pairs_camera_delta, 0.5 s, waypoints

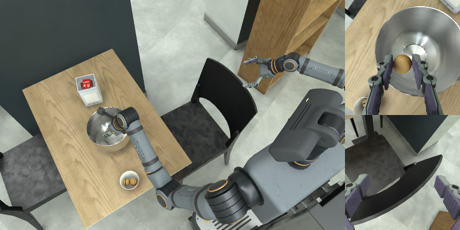R 340 -191 1341, -69 13 71, 11 -95 28, 106. L -277 67 1230, -50 25 83, 40 -78 48, 34. Camera 2050, -1 -49 -87

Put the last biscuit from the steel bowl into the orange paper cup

R: position x=+0 y=+1 z=-1 rotation rx=+0.1 ry=+0.0 rz=+0.0 | L: position x=+60 y=+106 z=-29 rotation rx=+17.7 ry=-10.0 rz=-5.8 grip=-3
